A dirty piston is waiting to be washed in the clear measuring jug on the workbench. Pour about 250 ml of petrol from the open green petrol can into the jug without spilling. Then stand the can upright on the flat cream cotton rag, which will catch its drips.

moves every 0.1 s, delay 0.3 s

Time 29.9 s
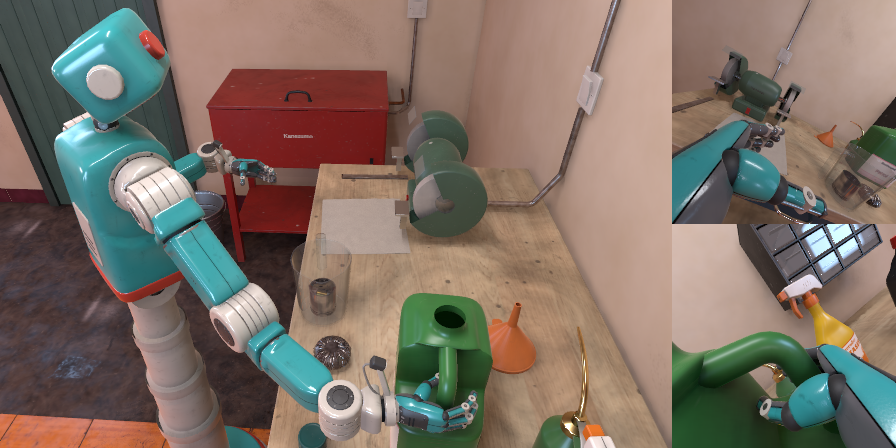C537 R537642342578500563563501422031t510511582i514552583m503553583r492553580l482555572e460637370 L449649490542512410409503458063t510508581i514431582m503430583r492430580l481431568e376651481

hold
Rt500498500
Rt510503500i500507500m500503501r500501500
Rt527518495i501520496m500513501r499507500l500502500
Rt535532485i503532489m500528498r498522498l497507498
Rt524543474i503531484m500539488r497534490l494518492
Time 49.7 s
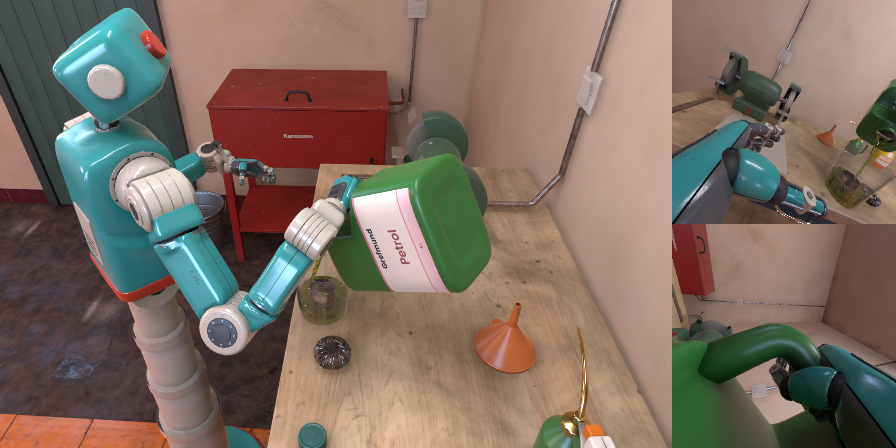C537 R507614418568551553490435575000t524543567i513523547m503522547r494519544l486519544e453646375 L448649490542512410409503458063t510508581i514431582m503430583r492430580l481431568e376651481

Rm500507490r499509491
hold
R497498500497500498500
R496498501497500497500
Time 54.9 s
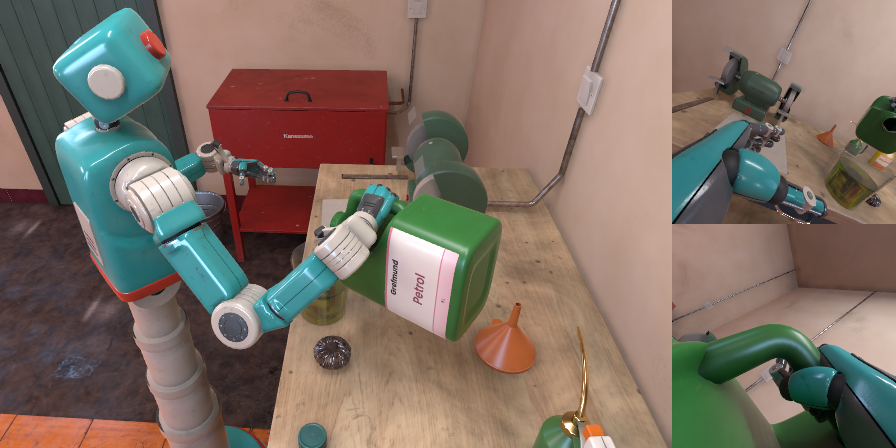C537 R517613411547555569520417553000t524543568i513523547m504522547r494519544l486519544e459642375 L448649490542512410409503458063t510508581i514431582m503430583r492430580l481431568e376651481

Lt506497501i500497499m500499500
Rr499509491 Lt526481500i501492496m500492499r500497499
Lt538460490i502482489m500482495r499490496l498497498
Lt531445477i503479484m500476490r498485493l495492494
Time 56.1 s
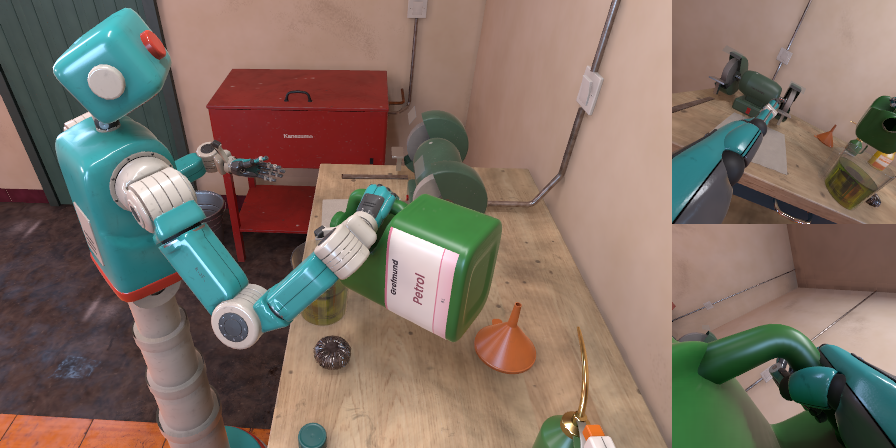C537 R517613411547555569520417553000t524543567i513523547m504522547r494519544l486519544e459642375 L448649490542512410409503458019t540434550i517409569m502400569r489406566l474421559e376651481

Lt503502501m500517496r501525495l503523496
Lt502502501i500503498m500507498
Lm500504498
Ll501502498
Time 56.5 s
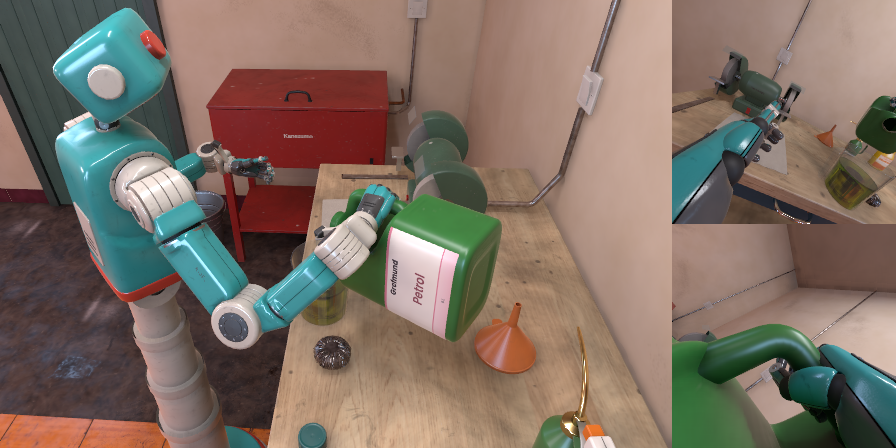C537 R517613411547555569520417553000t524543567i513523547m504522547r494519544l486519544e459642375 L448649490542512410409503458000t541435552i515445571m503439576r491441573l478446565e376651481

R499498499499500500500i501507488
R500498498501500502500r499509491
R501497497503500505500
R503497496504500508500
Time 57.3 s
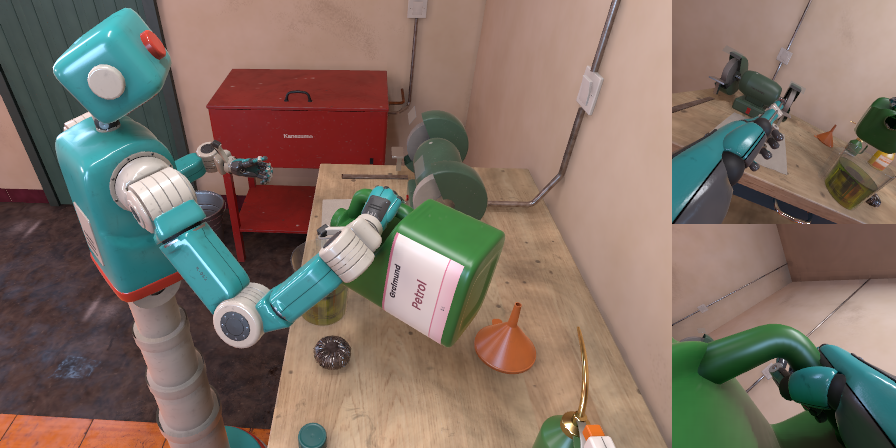C537 R519613410541555573529416547000t524543567i513523547m504522547r494519544l486519544e459642375 L448649490542512410409503458000t543437553i515446569m503445573r491449570l479455560e376651481

R510495492508501512500t498504498 L515504488
R511496492507501512500 L521506483498499499500
R513497495507502511500 L526507479497498499500
R515498498508504510500 L530508477497497499500
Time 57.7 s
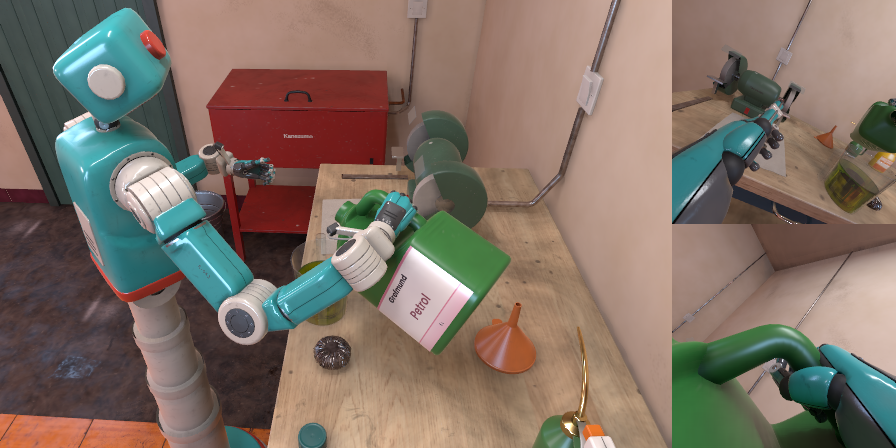C537 R523612407532550580544417535000t524543567i513523547m503522547r494519544l486519544e462640375 L451650488543511410410503457000t543437553i515446569m503445573r491449570l479455560e377652480

R517499499508506510500 L532508477497498499500e522500494
R519500500508507510500i501507488m500507490 L532508476497498499500e521497498
R519500501508507510500 L531509476497497500500e522496498
R518500501508507510500 L531509476497497500500e526495493
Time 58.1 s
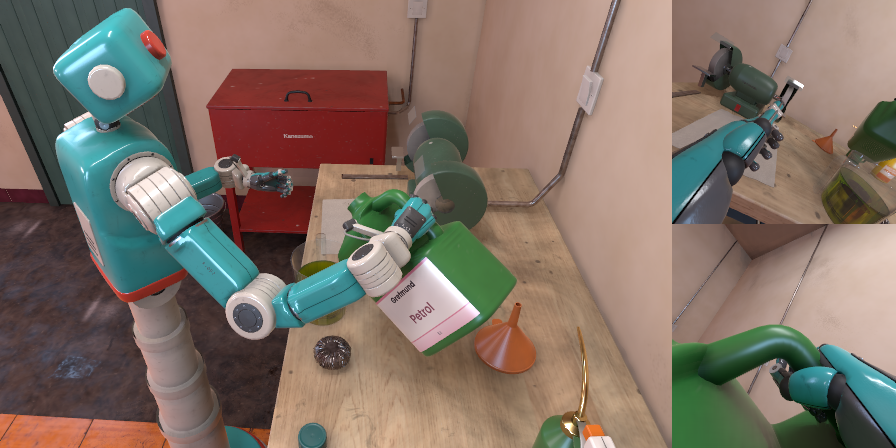C537 R529612405527544586559422522000t523543567i513523547m503522547r494519544l486519543e465637376 L463653479545507411411502455000t543437553i515446569m503445573r491449570l479455560e384654475

R516503503508507510500 L531509477498497499500e531494488
R514507506509507509500i502507488 L530508476498498499500e533492485
R512511509510507509500 L524508476498498499500e529492486
R510513511510507509500m501507490 L517508477e522492489
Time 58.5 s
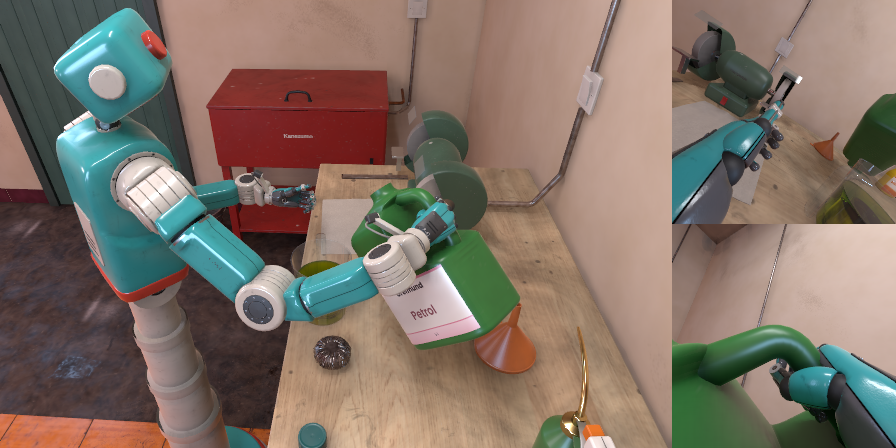C537 R539613406529537588572431505000t523543567i513523547m503522547r494519544l486519543e468635378 L478657469548503413412501452000t543437553i515446569m503445573r491449570l479455560e393652474

R508512511509506509500 L509509478499499500500e515495490
R507510510508505507500r500509492 L503509478e510497490
R505508508506504506500 L500508480e507498491
R503505505504503505500 L499506484e506498493
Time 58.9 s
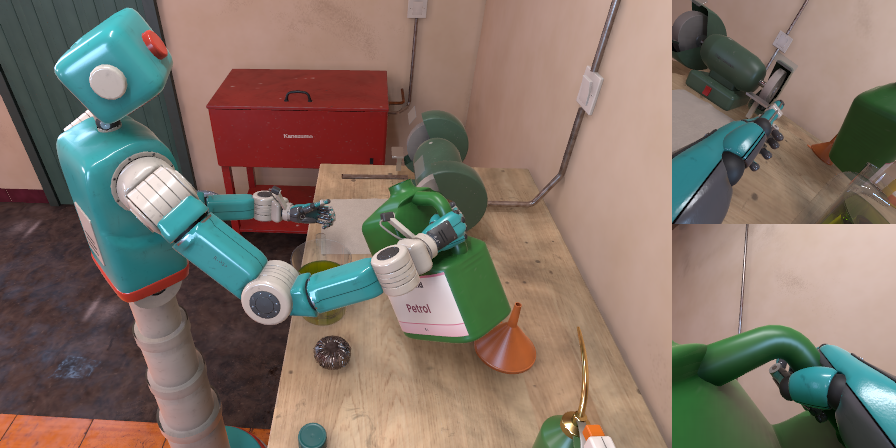C537 R545618410534527590580441488000t524543567i513523547m504522547r494519544l486519543e468637383 L488661459550500414414500450000t543437553i515446569m503445573r491449570l479455560e404650468

R500502502502502503500 L498503491
R498499501
R497498500500500501500 L497499499
Rm500507490r499508491
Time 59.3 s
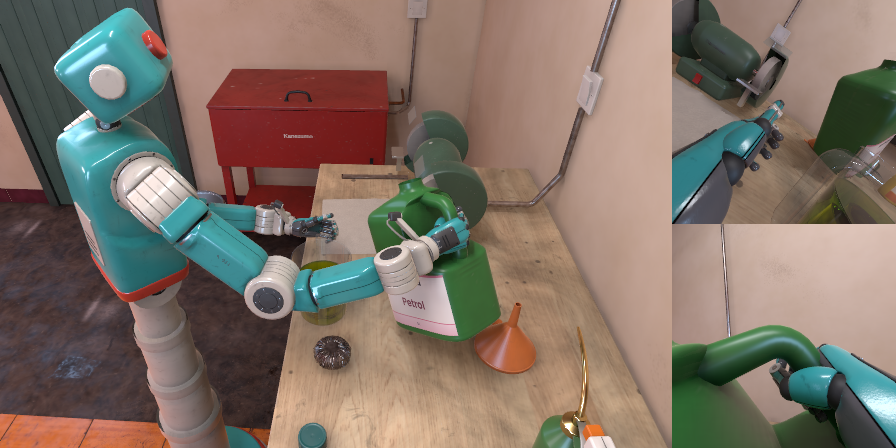C537 R548622413537522591583449479000t524543567i513523547m504522547r495520545l486519543e469638387 L489665452551500414414500449000t543437553i515446569m503445573r491449570l479455560e406650464

R497497500500500501500
hold
R497498500500500501500
Rm499507490
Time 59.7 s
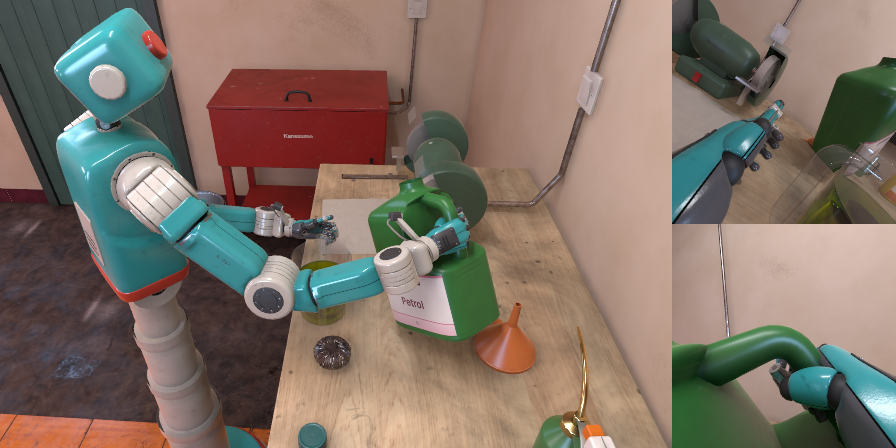C537 R548622413537521591584450478000t524543567i513523547m504522547r495520544l486519543e469638387 L489665451551500414414500449000t543437553i515446569m503445573r491449570l479455560e406650464

Ri501507488
hold
L497498501
Rr499509491 L497497501
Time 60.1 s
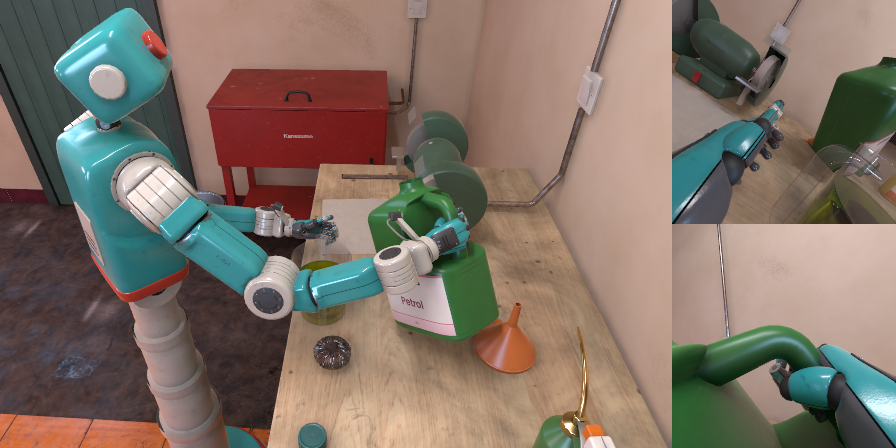C537 R548622413537521591584450478000t524543567i513523547m503522547r494519544l486519543e469638387 L489665451551500414414500449000t543437553i515446569m503445573r491449570l479455560e406650464

hold
Rm500507490
hold
hold
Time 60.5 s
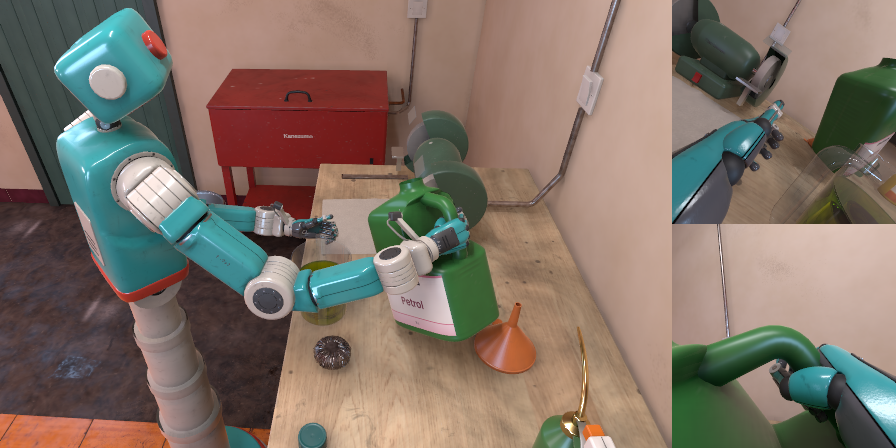C537 R548622413537521591584450478000t524543567i513523547m503522547r494519544l486519543e469638387 L489665452551500414414500449000t543437553i515446569m503445573r491449570l479455560e405650464

R498498500500500501500m501507490
hold
hold
R497497500r498508491l499508486
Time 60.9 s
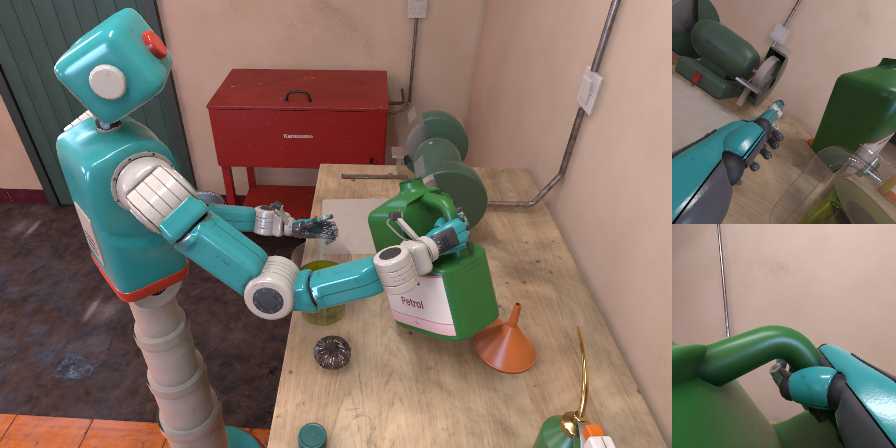C537 R548622413537521591584450478000t524543567i513523547m503522547r494519544l486519543e469638387 L489665452551500414414500449000t543437553i515446569m503445573r491449570l479455560e405650464

hold
hold
R497498500t499504497
hold
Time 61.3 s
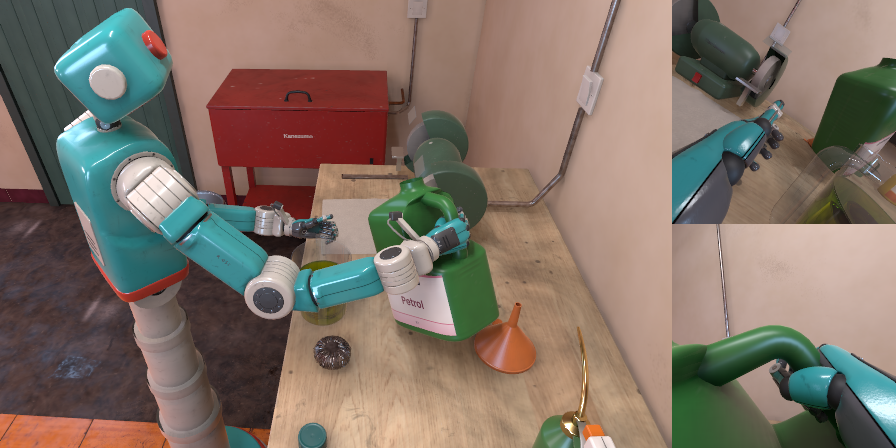C537 R548622413536521591584450478000t524543567i513523547m504522547r494519544l486519543e469638387 L489665452551500414414500449000t543437553i515446569m503445573r491449570l479455560e405650464

Rm500507490
Rt499504498r500509491
hold
hold
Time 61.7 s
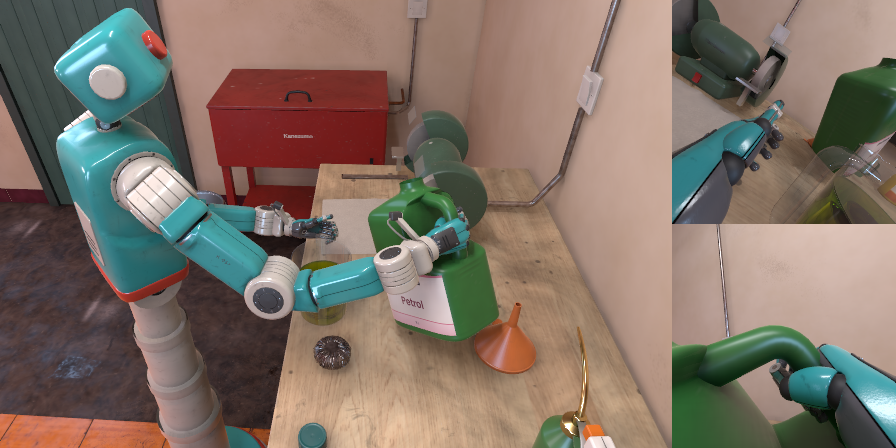C537 R548622413537521591584450478000t524543567i513523547m504522547r493519544l486519543e469638387 L489665452551500414414500449000t543437553i515446569m503445573r491449570l479455560e405650464

hold
hold
Rm499507490
hold
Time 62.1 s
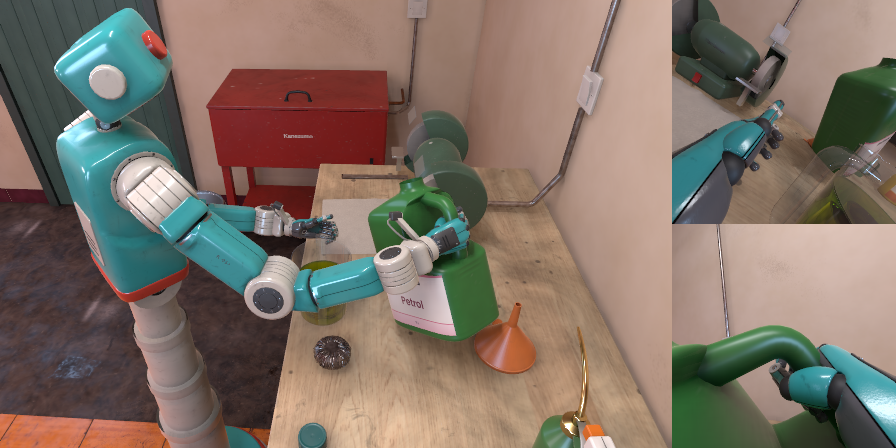C537 R548622413536521591584450478000t524543567i513523547m504522547r494519544l486519543e469638387 L489665452551500414414500449000t543437553i515446569m503445573r491449570l479455560e405650464

hold
Rl500508486
hold
hold
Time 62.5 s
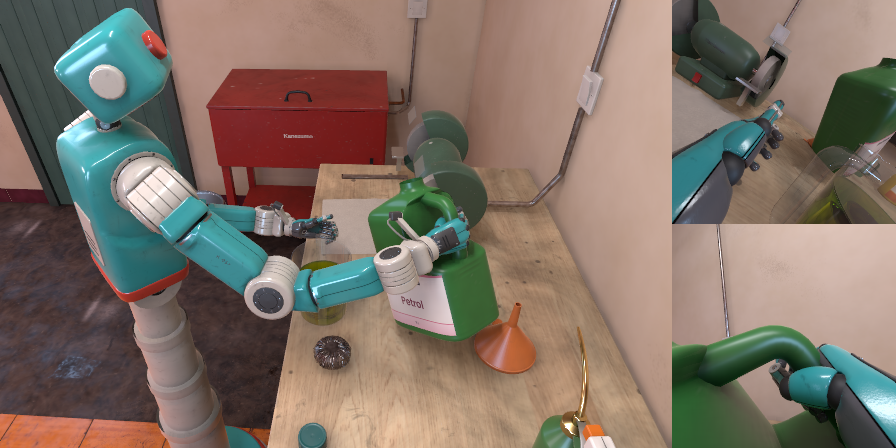C537 R548622413536521591584450478000t524543567i513523547m503522547r494519544l486519543e469638387 L489665452551500414414500449000t543437553i515446569m503445573r491449570l479455560e405650464

Rm500507490
hold
Rm501507490
hold
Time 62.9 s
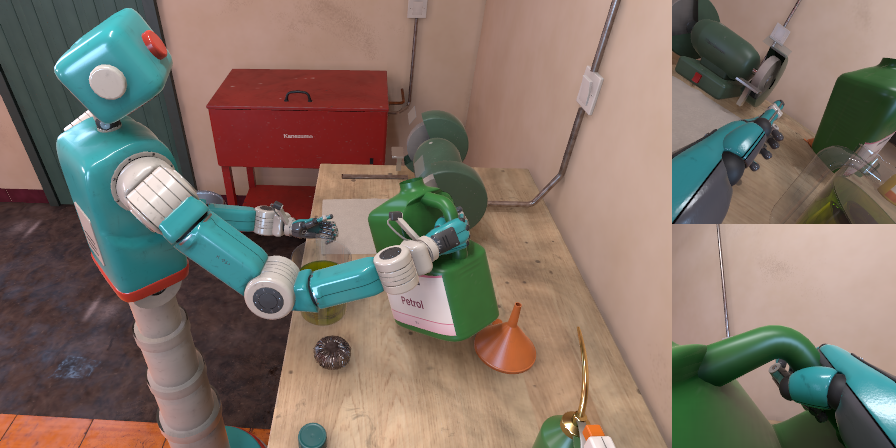C537 R548622413536521591584450478000t524543567i513523547m503522547r494519544l486519543e469638387 L489665452551500414414500449000t543437553i515446569m503445573r491449570l479455560e405650464

hold
hold
hold
hold
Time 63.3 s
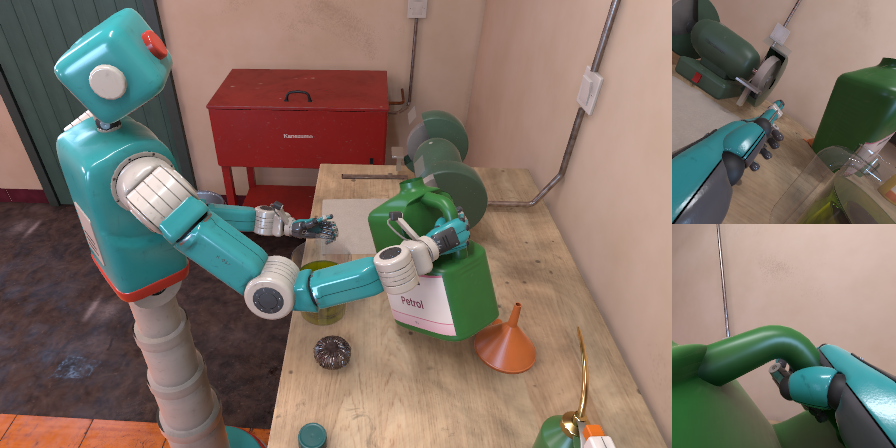C537 R548622413536521591584450478000t524543567i513523547m504522547r494519544l486519543e469638387 L489665452551500414414500449000t543437553i515446569m503445573r491449570l479455560e405650464

hold
hold
Rt498504497
hold
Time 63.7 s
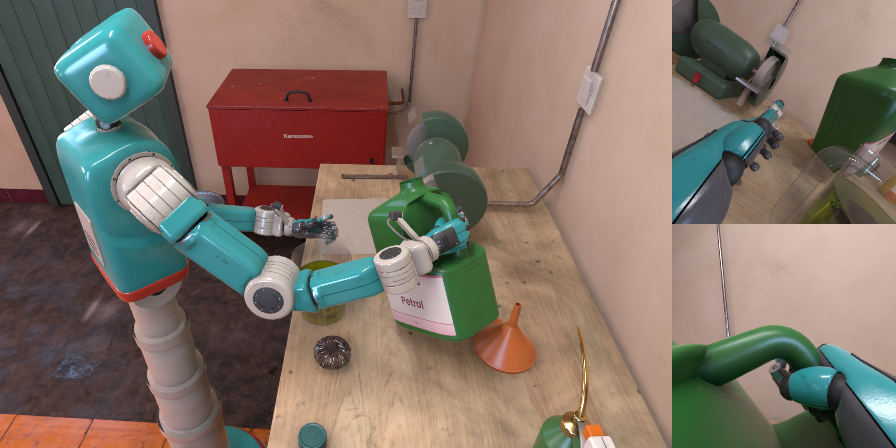C537 R548622413536521591584450478000t524543567i513523547m504522547r494519544l486519543e469638387 L489665452551500414414500449000t543437553i515446569m503445573r491449570l479455560e405650464

hold
hold
hold
Rm499507490
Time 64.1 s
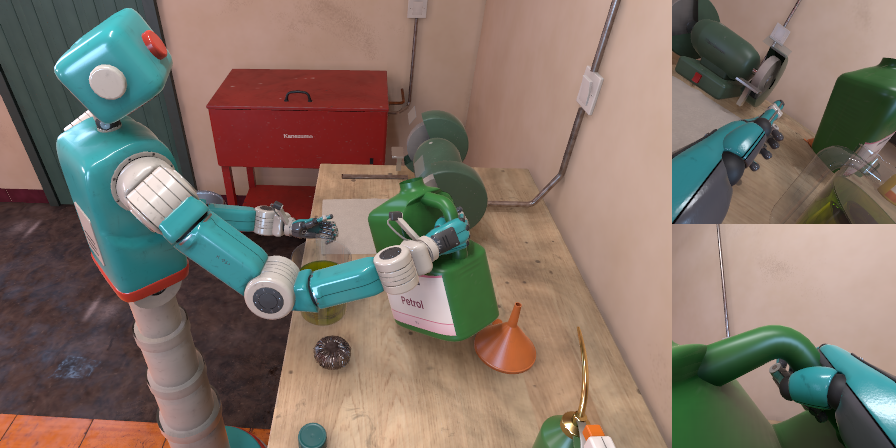C537 R548622413536521591584450478000t524543567i513523547m504522547r494519544l486519543e469638387 L489665452551500414414500449000t543437553i515446569m503445573r491449570l479455560e405650464

hold
hold
hold
hold
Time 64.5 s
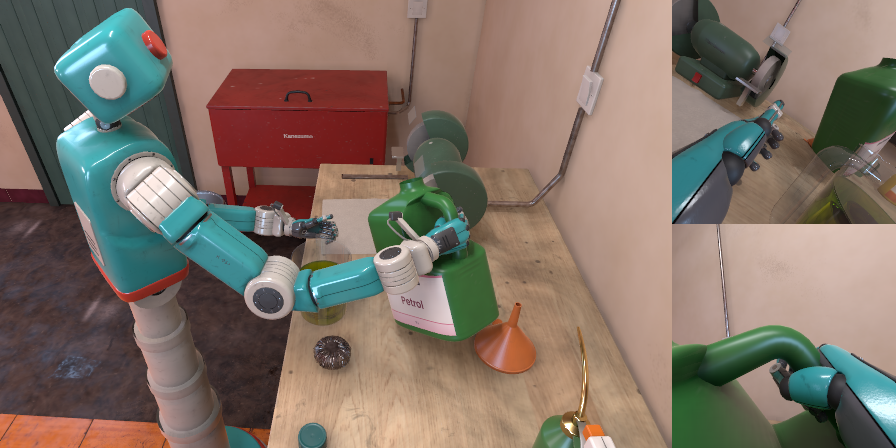C537 R548622413536521591584450478000t524543567i513523547m503522547r494519544l486519543e469638387 L489665452551500414414500449000t543437553i515446569m503445573r491449570l479455560e405650464

hold
Rm500507490
hold
Rm501507490
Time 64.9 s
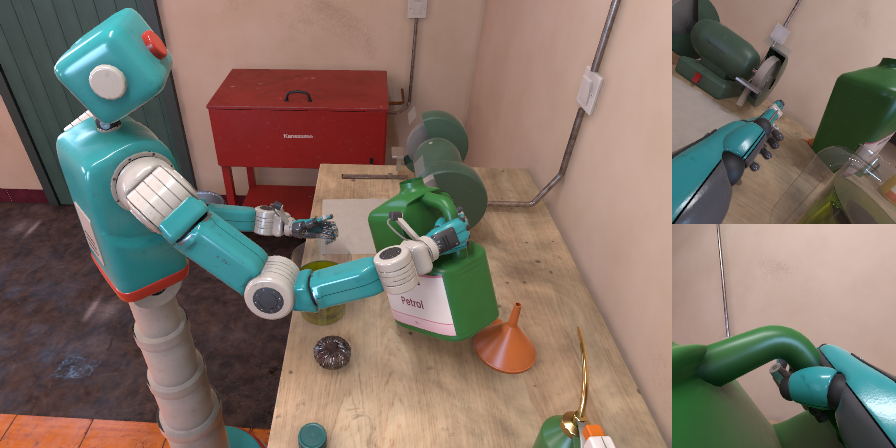C537 R548622413536521591584450478000t524543567i513523547m503522547r494519544l486519543e469638387 L489665452551500414414500449000t543437553i515446569m503445573r491449570l479455560e405650464

hold
hold
Rl500509485
hold
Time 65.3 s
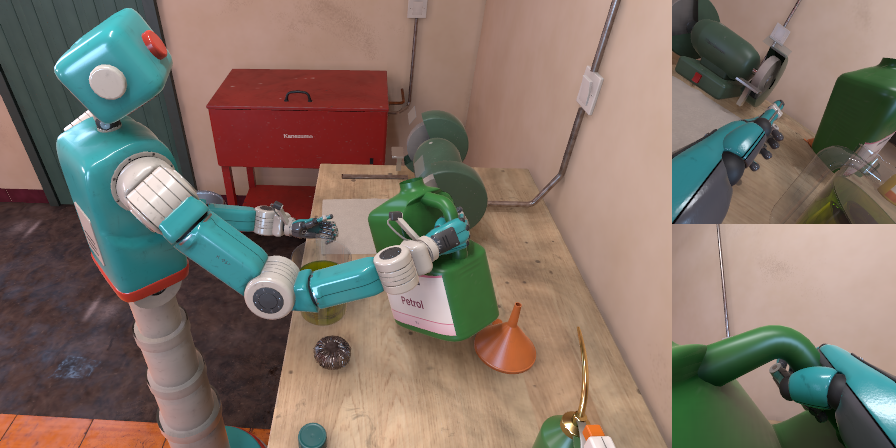C537 R548622413536521591584450478000t524543567i513523547m504522547r494519544l486519543e469638387 L489665452551500414414500449000t543437553i515446569m503445573r491449570l479455560e405650464

hold
hold
Rr498508491
Rt499504498
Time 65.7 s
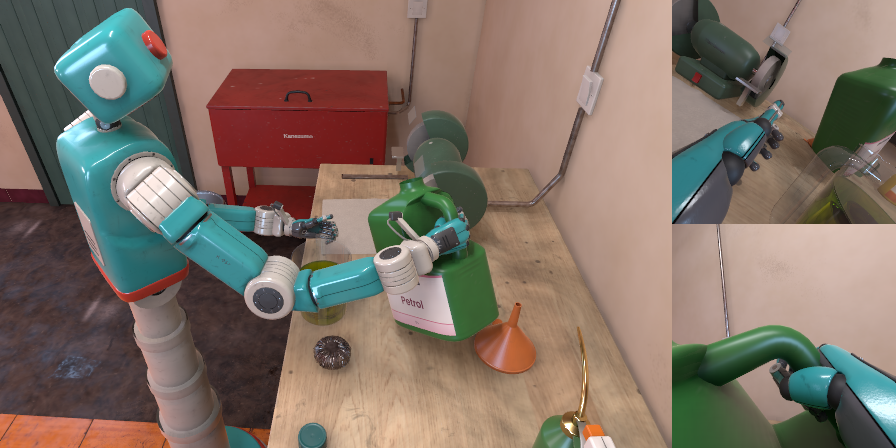C537 R548622413536521591584450478000t524543567i513523547m504522547r494519544l486519543e469638387 L489665452551500414414500449000t543437553i515446569m503445573r491449570l479455560e405650464

hold
hold
Rm500507490
hold
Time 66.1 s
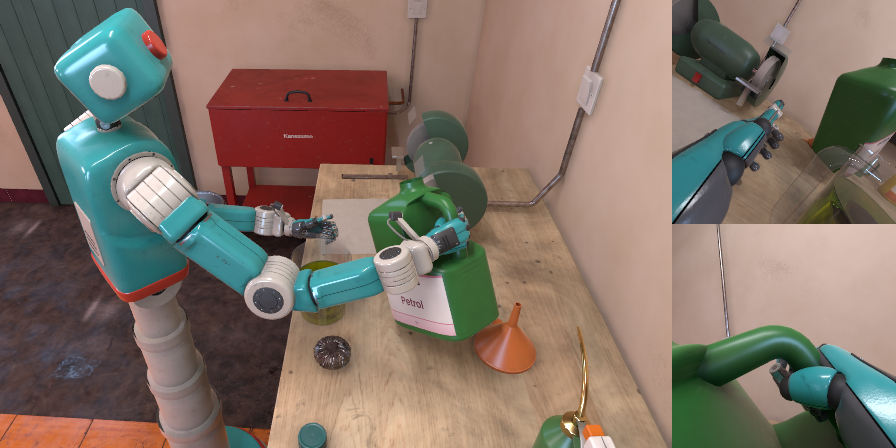C537 R548622413536521591584450478000t524543567i513523547m504522547r494519544l486519543e469638387 L489665452551500414414500449000t543437553i515446569m503445573r491449570l479455560e405650464

Rr500509491
Rl499508486
hold
Rm499507490
